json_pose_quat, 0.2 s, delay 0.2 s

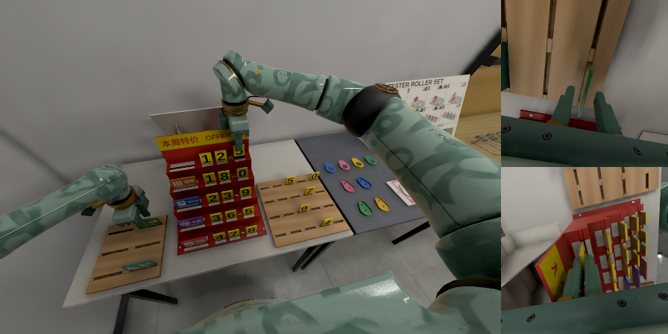R 523 -68 247, 0 0 -100, -100 -1 0, 4. L 443 279 52, 0 0 -100, 100 0 0, 30. Base. Camera 119 -17 592, 66 -15 -74, -22 -98 0
{"right": {"position": [0.523, -0.068, 0.247], "rotation": [0.002, 0.710, -0.704, 0.002], "gripper": 0.004}, "left": {"position": [0.443, 0.279, 0.052], "rotation": [0.002, -0.708, -0.706, -0.001], "gripper": 0.030}, "base": [0.000, 0.000, 0.000]}

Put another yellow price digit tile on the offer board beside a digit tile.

{"right": {"position": [0.523, -0.068, 0.235], "rotation": [0.001, 0.710, -0.704, 0.001], "gripper": 0.000}, "left": {"position": [0.443, 0.279, 0.042], "rotation": [0.001, -0.708, -0.706, -0.002]}}
